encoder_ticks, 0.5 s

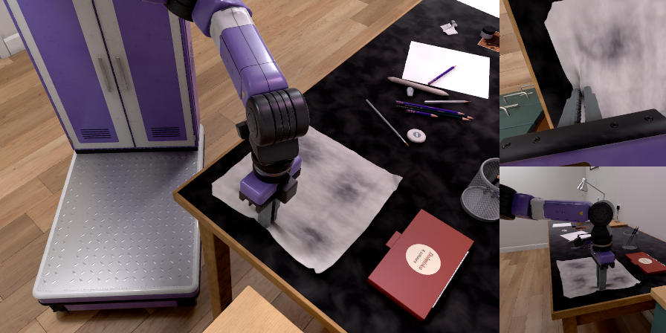R joints 60 -65 -81 101 -64 -87 -29, 486 444 763, 0 -1 -100, -72 70 -1, 9. Torso joints 408. Camera 920 382 1436, -64 4 -77, 5 100 1
2734,1305,1126,3193,1316,1063,1713,9,408

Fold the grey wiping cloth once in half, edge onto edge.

2734,1305,1127,3182,1315,1066,1723,1,408
